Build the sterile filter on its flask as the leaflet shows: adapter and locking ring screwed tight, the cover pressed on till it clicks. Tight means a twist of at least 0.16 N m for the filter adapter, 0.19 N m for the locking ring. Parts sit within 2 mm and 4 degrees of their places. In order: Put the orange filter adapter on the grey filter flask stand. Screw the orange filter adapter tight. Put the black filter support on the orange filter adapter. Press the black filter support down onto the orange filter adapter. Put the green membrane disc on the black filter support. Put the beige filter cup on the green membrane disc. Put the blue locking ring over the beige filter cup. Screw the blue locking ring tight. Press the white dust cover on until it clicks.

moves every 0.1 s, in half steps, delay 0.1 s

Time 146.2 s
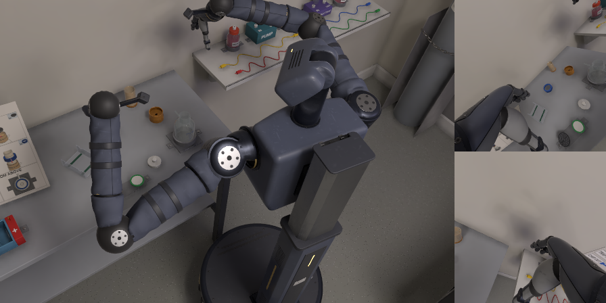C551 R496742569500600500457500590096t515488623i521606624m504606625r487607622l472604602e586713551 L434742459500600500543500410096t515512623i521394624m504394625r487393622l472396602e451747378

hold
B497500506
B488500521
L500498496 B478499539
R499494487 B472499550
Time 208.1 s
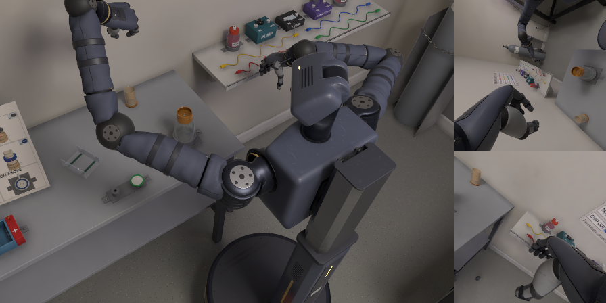C551 R563776554500600500439500580075t515501625i521592626m504592625r488592622l473592608e657736542 L441698512480582554406498467009t515471625i515436625m507457574r490460566l479461560e446712430

R506584498500498500500 L513372469530492505500e510452477
R504584498500498500500l500501500 L517374463532494504500e509454475
R501584497501496502500 L520376455531494502500e511458474
R499584498 L523378450531494502500e512458476
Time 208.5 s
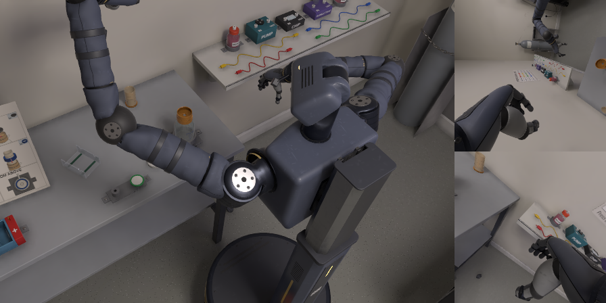C551 R564794554500600500438500578075t515501625i521592626m504592625r488592622l472592608e660742540 L444669505474567570408504462009t515471625i515436625m507457574r490460566l479461560e449701426

R499584498500498500500 L527382444531496502500e513460473
R499584498 L529384438531496502500e515462472
R499584498 L531388433531498502500e515464472
R497582497500498500500 L536392429531498502500e515464472
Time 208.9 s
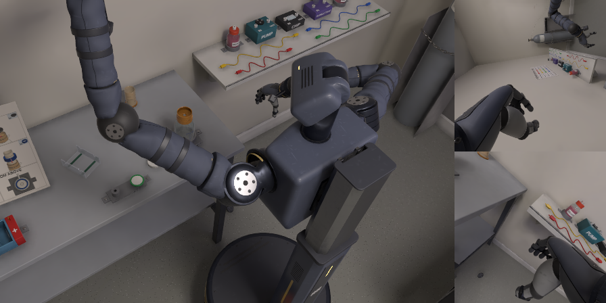C551 R563813553500600500437500577075t515501625i521592626m504592625r488592622l473592608e659748539 L450642493471548582409511461009t515471625i515436625m507457574r490460566l479461560e452692420

R497584497 L538398424531498502500e514468471
R497582499501498502500 L539404421529500503500e516468470
R497574499 L539414426527500502500e516470472
R497562499 L535426432524500501500e515476474
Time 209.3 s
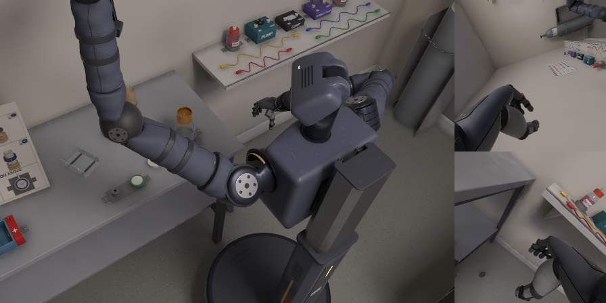C551 R563831553500600499436500576075t515501625i521592626m504592625r488592622l473592608e656755539 L458620477469529591409518464009t515471625i515436625m507457574r490460566l479461560e455684414

R499546498 L528444443520502502500e512482478
R500528500 L522458454516502502500
R498512501 L516472470511500500500
L510484483506500500500
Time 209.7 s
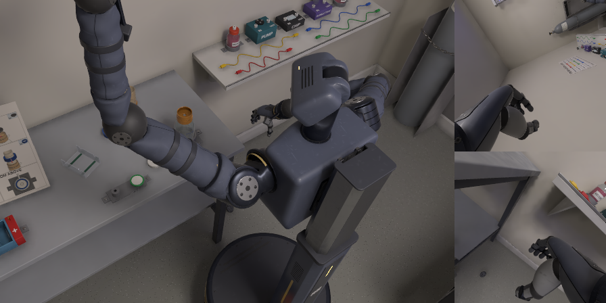C551 R562840553500600500436500576075t515501625i521592626m504592625r488592622l473592608e654761538 L464608465470515594408522467009t515471625i515436625m507457574r490460566l479461560e458680409

L503494492
hold
L500500500
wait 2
R502504499 L500504500
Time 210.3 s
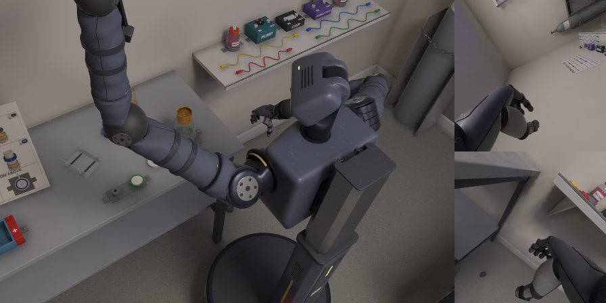C551 R562840553500600500436500576075t515501625i521592626m504592625r488592622l473592608e654761538 L465606464470514594408523467009t515471625i515436625m507457574r490460566l479461560e459679408

R500510500e498506501 L500510500e500510500
R500516500e499514503 L500516500e500516500
R500522500e500522500 L501522502e503522501
R500528500e500528500 L501528502e501528502
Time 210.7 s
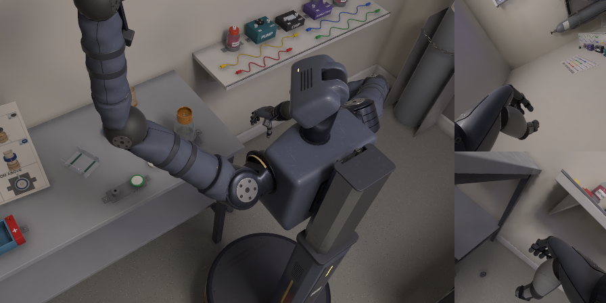C551 R562843553500600500436500576075t515501625i521592626m504592625r488592622l473592608e653762538 L465609464470514594408523467009t515471625i515436625m507457574r490460566l479461560e458682408

R500534500e500536500 L500534500e500534500
R500540500e500540500 L500540500e500540500
R500546500e500544500 L499546498e497546499
R500550500e497546499 L500550500e493552499
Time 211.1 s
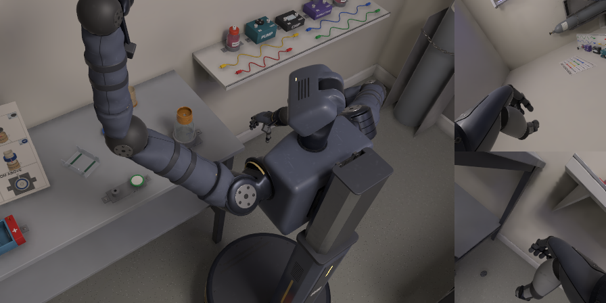C551 R562851553500600500436500576075t515501625i521592626m504592625r488592622l473592608e653770538 L465617464470514594408523467009t515471625i515436625m507457574r490460566l479461560e458689408

R500548500e497544499 L500548500e495548498
R500544500e500542500 L500544500e497544499
R500540500e500540500 L500540500e500540500
R502538499e500540500 L500538500e501538502
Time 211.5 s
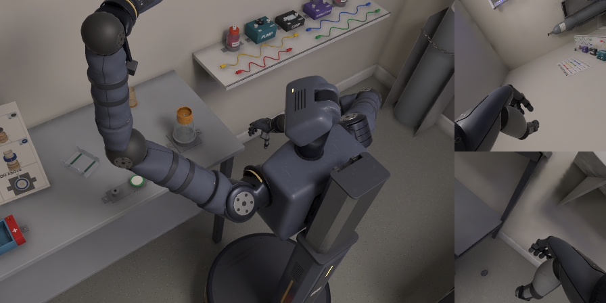C551 R562861553500600500436500577075t515501625i521592626m504592625r488592622l473592608e653780538 L465628464470514594408523467009t515471625i515436625m507457574r490460566l479461560e457700408

R500540500e500540500 L500540500e500540500
R500542500e500542500 L500542500e500542500
R500542500e500542500 L499542498e500542500
R500538500e500540500 L499540498e502540499
